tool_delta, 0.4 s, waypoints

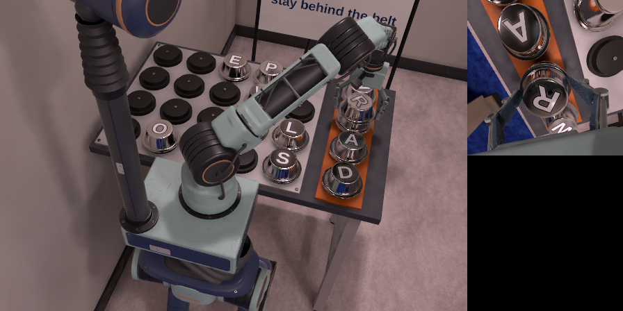R 411 1060 1068, 0 100 0, -92 0 39, 115. Base. Camera 1127, 2 77 64, 100 -3 0

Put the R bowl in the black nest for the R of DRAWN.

R500500484500500500492 B500500500
